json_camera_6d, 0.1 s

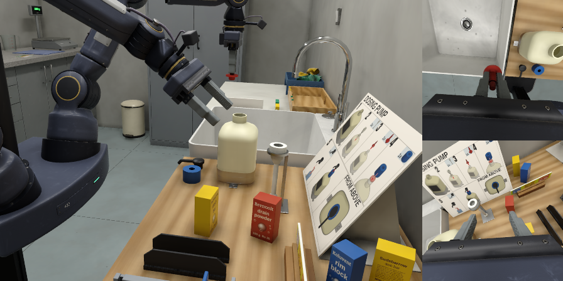R 19 -64 754, 72 68 8, -41 52 -75, 66. L 70 -237 1143, -3 94 34, -18 33 -93, 14. Base. Camera 454, 3 -94 -34
{"right": {"position": [0.019, -0.064, 0.754], "rotation": [0.554, -0.514, -0.654, -0.409, 0.517, -0.752], "gripper": 0.066}, "left": {"position": [0.070, -0.237, 1.143], "rotation": [0.984, 0.087, -0.156, -0.177, 0.333, -0.926], "gripper": 0.014}, "base": [0.000, 0.000, 0.000]}

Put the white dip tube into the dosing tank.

{"right": {"position": [0.040, -0.070, 0.787], "rotation": [0.591, -0.610, -0.528, -0.299, 0.443, -0.846], "gripper": 0.066}, "left": {"position": [0.070, -0.237, 1.143], "rotation": [0.984, 0.087, -0.157, -0.177, 0.333, -0.926], "gripper": 0.000}, "base": [0.000, 0.000, 0.000]}
